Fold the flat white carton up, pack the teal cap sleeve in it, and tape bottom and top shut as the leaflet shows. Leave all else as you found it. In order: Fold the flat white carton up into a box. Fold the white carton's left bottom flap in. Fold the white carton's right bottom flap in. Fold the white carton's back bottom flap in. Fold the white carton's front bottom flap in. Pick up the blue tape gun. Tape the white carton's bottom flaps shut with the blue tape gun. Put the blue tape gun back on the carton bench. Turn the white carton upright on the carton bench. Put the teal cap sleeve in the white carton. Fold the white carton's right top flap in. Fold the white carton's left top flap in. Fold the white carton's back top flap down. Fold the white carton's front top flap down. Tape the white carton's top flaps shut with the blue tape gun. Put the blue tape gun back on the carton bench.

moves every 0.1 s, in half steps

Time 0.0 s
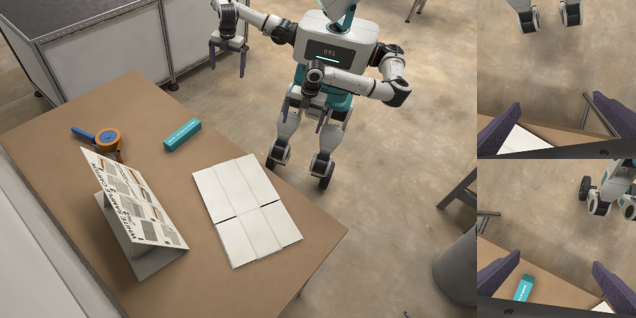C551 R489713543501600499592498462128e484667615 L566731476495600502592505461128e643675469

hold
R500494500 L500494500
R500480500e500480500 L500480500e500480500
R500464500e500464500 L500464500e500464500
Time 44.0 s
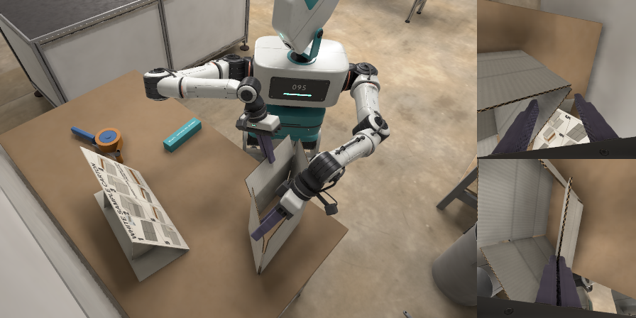C551 R536706413530592477426538556002e440658450 L517705351449584482457458420064e604670414

R488512484503498508500 L499542490
R474514464505498511500 L511512505498498502500
R460516449 L509506507
R452516446 L507502507
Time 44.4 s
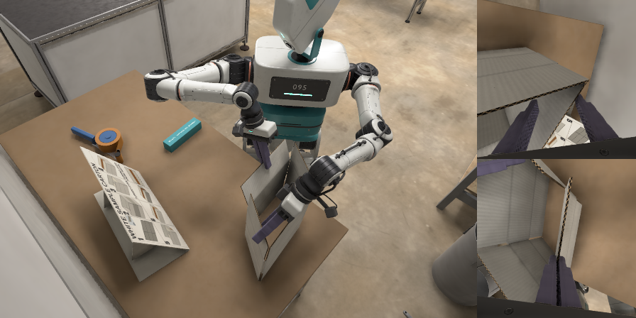C551 R532706407529593479425536555002e440660450 L518709351449584481459456420064e608674413

R452518448501502506500 L510502513502502498500
R458518452 L518502516504502497500e521496497
R466520463 L524502521507502495500e523492497
R475520475 L525506525509504495500
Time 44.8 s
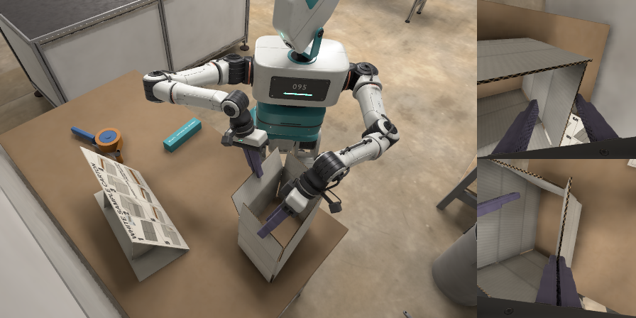C551 R524706398529593479425536555002e439662451 L522709355451586484456460420064e612673412

R484520484 L529512528509504493500
L533518528511504491500
L531524526513504492500
L527528522513506492500
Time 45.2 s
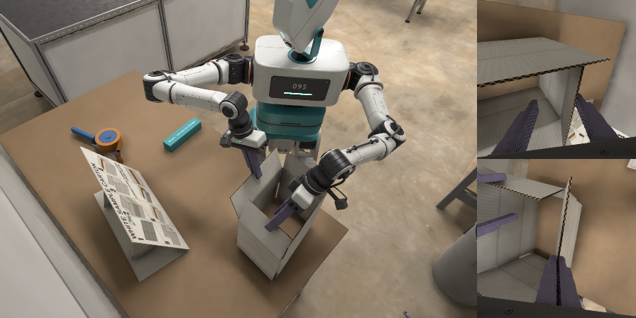C551 R524706397529593479425536555002e439662451 L529712362454589491452467419065e618674412

L524534519513506490500
L522542521516504488500
L520552521518506486500
L516560516518506486500
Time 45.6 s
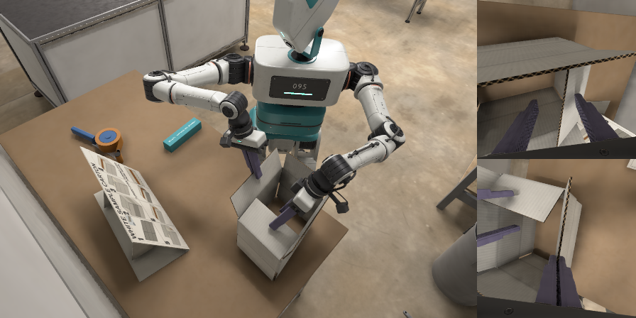C551 R524706397529593479425536555002e439662451 L534717366460592501447477419065e618676412

L509564509516504488500
L504566501511504489500
L501562494509502491500
L499558490
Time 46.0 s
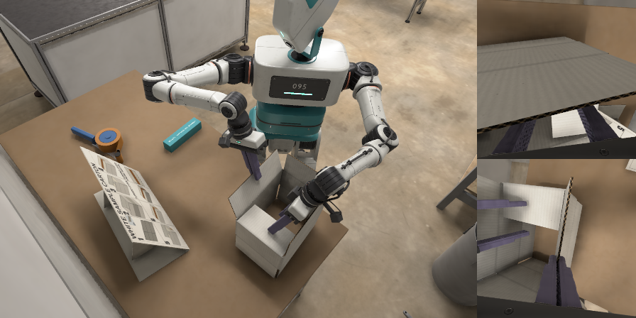C551 R523706396529593478426537556003e438662451 L534727368464593507444484419064e614679412

L501536490
L502516496502498496500
hold
hold
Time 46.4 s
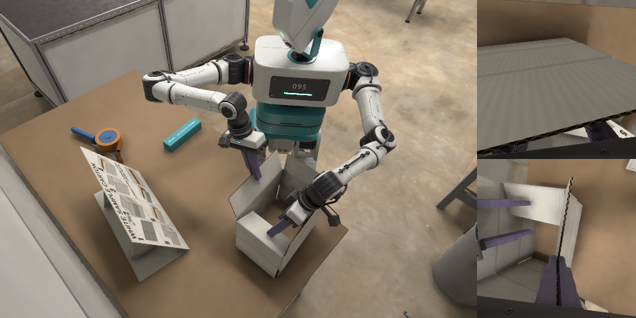C551 R523706396529593477426537556003e438662452 L534729367464593507444485419064e613680412

R493514505 L501478492502498496540
R491508505 L503446492502498496540
R493506505 L517420512497500494540e514448500
L534410535491500489540
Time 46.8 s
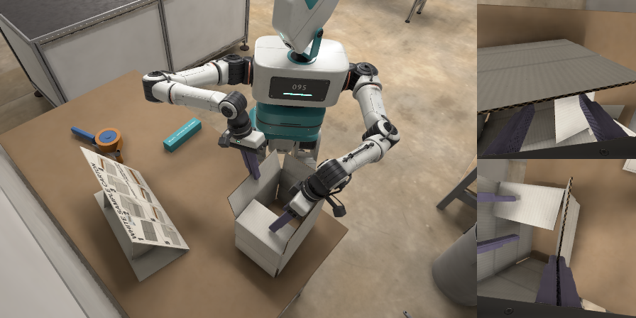C551 R522706396528594479425535557003e438661451 L536716369468595505443486419090e613674412

L529404540493500493540
L511402540498500498527
L504408551504500497500
L503420569507502495500
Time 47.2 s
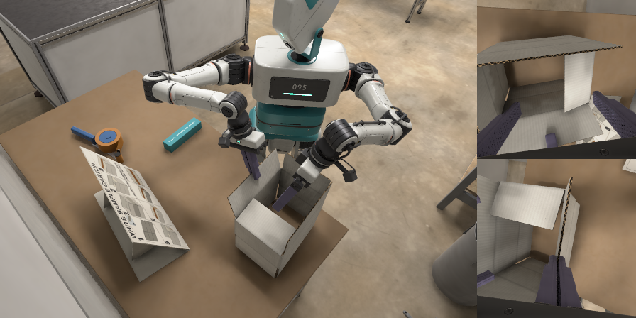C551 R522706396527594479425535557003e439661451 L539696380472596505443487419128e618663413

L511446588e530474506
L519474601
L522498598500500502500
L514516582498500504500
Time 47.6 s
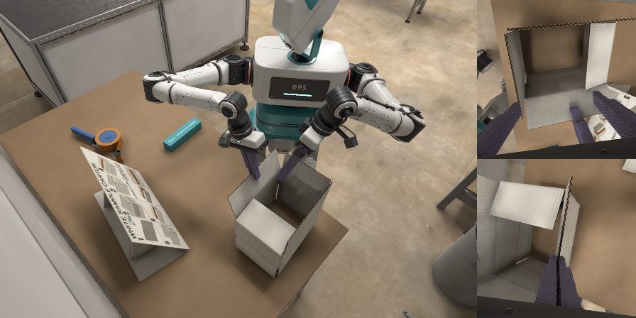C551 R522706396527594479425535557003e439662451 L543691400471596503443486419128e627661414

L501536553498500504500
L489550521499500504500
L481544494500500502500
L475526477498500502500
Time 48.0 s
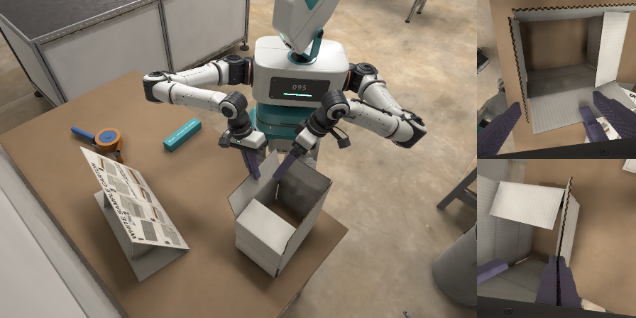C551 R522706396527594479425534557002e439662451 L540699403469595501444483419128e631667414

L472512466498498504500
L474506464498498504500
L474508464494498503500
L474508464491498505500
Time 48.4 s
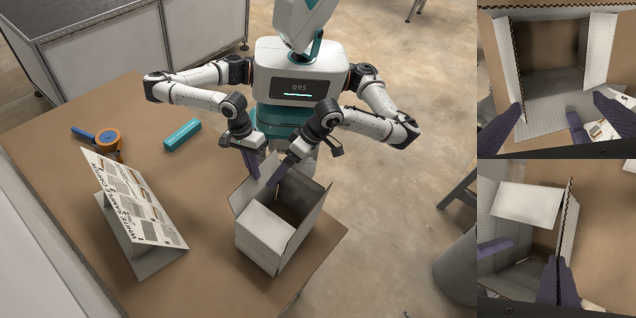C551 R522706396527594479425535557002e439662451 L535701396467595498445480419128e626668413

L476514465491498507500
L480520463493498507500
L489524458493498505500
L496528453493498505500
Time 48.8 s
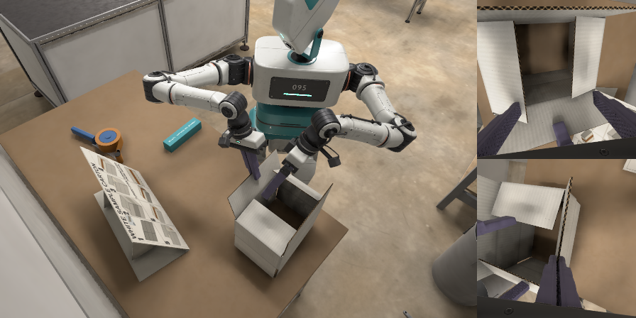C551 R523706396528594479425535557003e439662451 L531705389464593495447475419128e624671412

L505534448
L513540443500500498500e502512500
L523546446511504489500
L526550453520508482500
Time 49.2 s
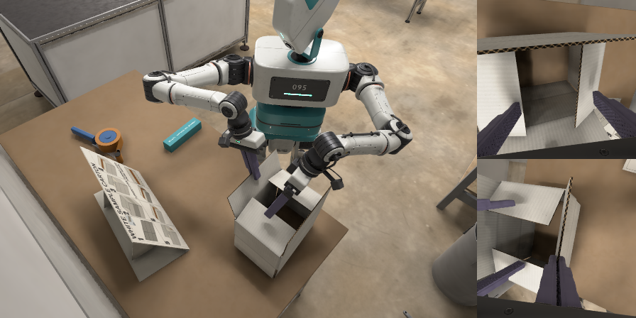C551 R522706396528594478426535557003e439662451 L535714378468595501445483418128e622673412

L526548467523510481500
R498506502503498506500 L525540481521508480500
R502504500508498513500 L520534488514506484500
R504502497515496522500 L513532492509504489500
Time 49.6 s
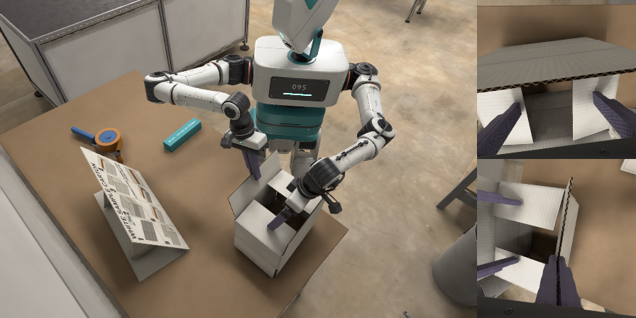C551 R523706395524595482424530558003e440661449 L539721375480596518439502421127e609672413

R509502493523496529500 L511526495505502493500
R511504493524498531500 L504514497
R509504495523498529500
R506506497519498527500
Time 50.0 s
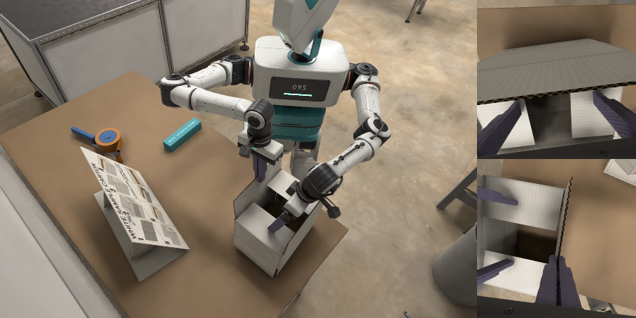C551 R526706393505600497421506561003e455654438 L540722375482596519438504421128e606672413

R504506501512496518500
hold
hold
R500500500500500500500
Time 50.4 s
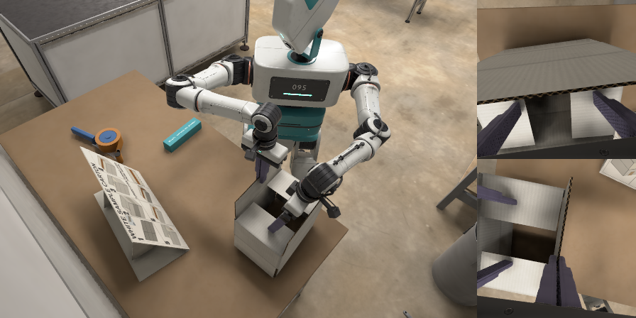C551 R526706393502600499421502561003e460653435 L540722375482596519439504421128e606672413

hold
hold
hold
R500500500502500502540
R500500500502500502540
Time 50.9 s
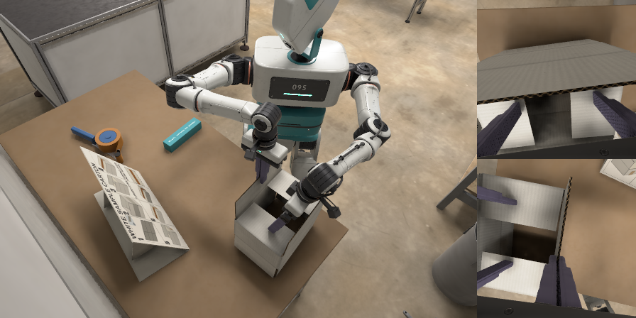C551 R526706393502600499421502561002e460653435 L540722375482597519439504421128e606672413

R498500500502498502540
R498500500502498502540
R498500502502500502540
R500500500500500500540
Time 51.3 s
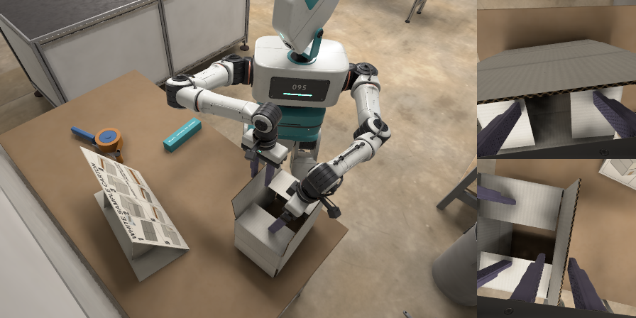C551 R526706393501600500421501561042e460653435 L540722374482597519439504421128e606672413

R500502498500500500540
R500502498500500500539
hold
hold
R498498500
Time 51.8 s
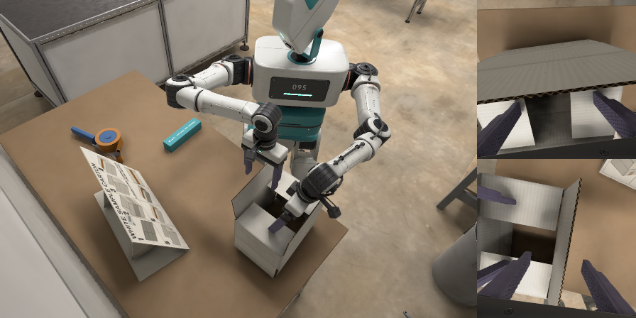C551 R526706393501600500421501561090e460653435 L540722374482597519439504421128e606672413

R491472507503498504500
R482440512503496506500e507462511
R479438509496484501500e493454525
R474458501488468498500
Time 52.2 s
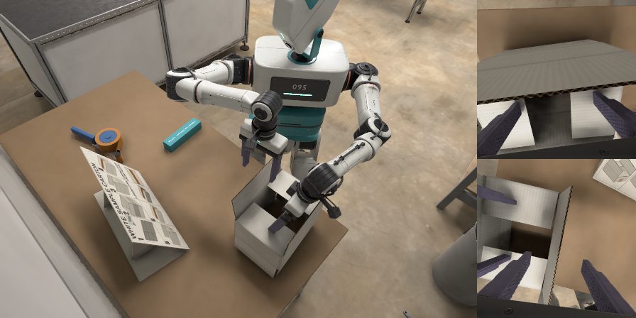C551 R523696395499600499417500556090e460646438 L540722374482597519439504421128e606672413

R469484492482452498500
R469504488478440497500
R468514486476436497500
R468514486474434497500
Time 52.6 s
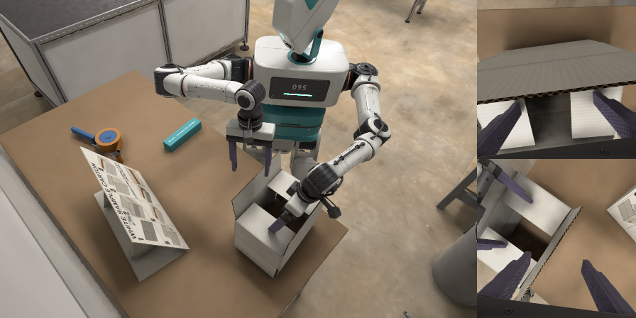C551 R516695394505599484402508516090e449650444 L540722374482597519439504421128e606672413

R469510488474432497500
R471508488476432497500
R471508488476434497500
R471510488474434497500
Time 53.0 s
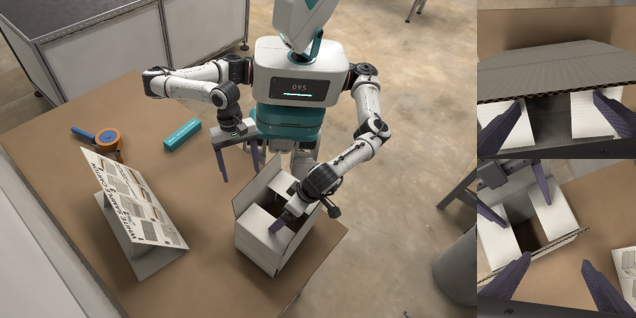C551 R508698393520594471407508464090e437659454 L540722374482597519439504421128e606672413

R471510490474434497500
R472510494476434499500
R487522490480448499500
R506536481488466498500
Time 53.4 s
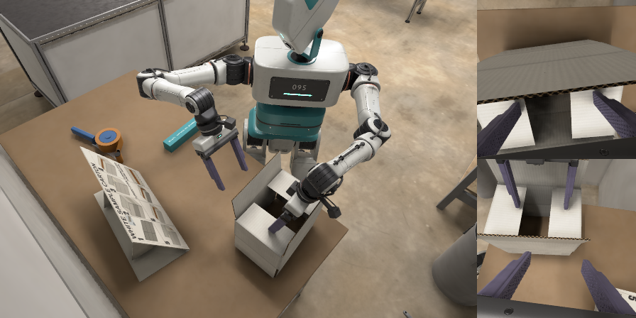C551 R502700392534588468431500428090e430668462 L540722374482597519439504421128e606672413

R528528471494484499500
R547510464
R554500458500500500500
R554502456
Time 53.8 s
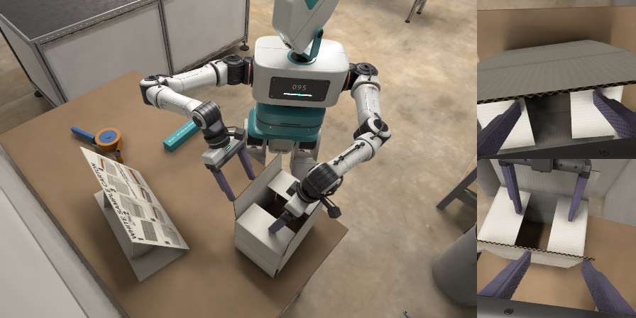C551 R510705384538587468439498421090e435668454 L541723374482597519439504421128e606672413

R552514458
R549528462
R540544469
R533556476e517514480
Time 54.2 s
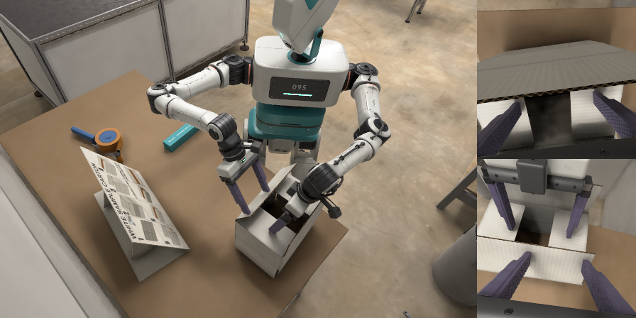C551 R520708376538586468439497421090e442669445 L541723374483597518439504421127e606672413

R520562484
R509562493
R502556498
R498552504
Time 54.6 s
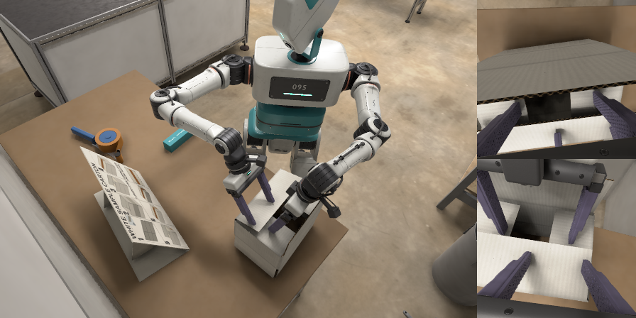C551 R524718373539586467439497421090e444673443 L540722374482597519439504421127e606672413

R493538505
hold
hold
hold
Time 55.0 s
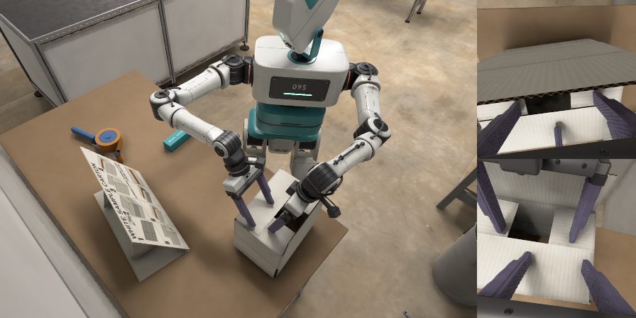C551 R525721373540585466439497421090e443674444 L540722375482597519439504421127e606672413

L515462506496486503460
L530420516491470509460
L539398525491456511460
L543398530495446511500
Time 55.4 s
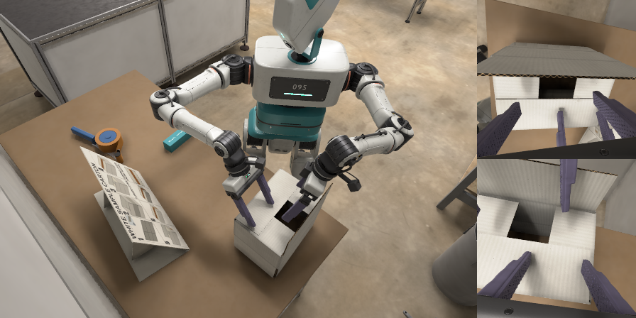C551 R524721373540585467439498421090e443674444 L546706378473596506461495408117e622670412

L545410528501436510500e581466510
L546430522505428507460
L541458511508426503460
L538482505510426501460
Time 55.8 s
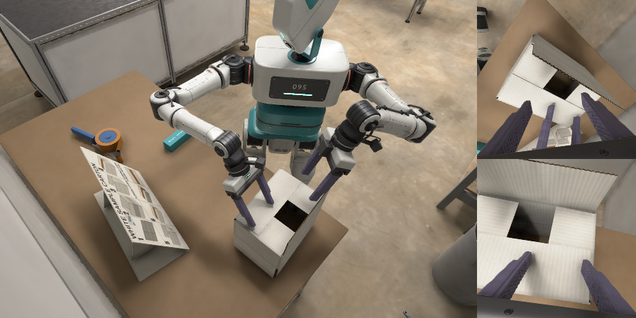C551 R524721373540585467439498421090e443674444 L554693381469595492515497401088e636664415

L538494501512424500460
L538496499512424498460
L538496499510426497500e511478507
L536502499510430499500e513482508
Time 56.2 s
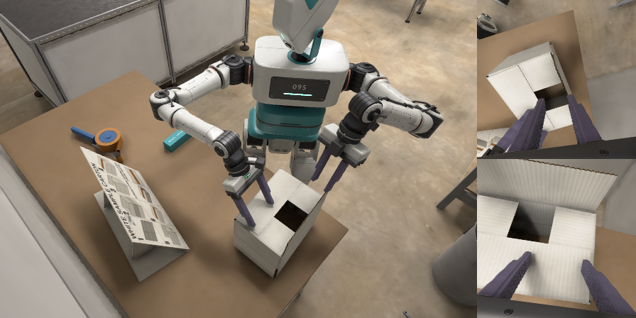C551 R524721373540585467439498421090e443674444 L562692379477596484567503425039e641661417

L526526501508452499500
L512552502504476499500
L493556509
L475546519500498500500
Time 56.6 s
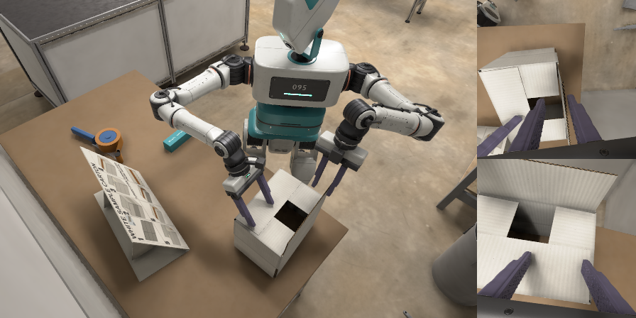C551 R524721373540585467439498421090e443674444 L563701380480596482579505438039e643664417

L460534529
L449524538
L447530540
L449542538
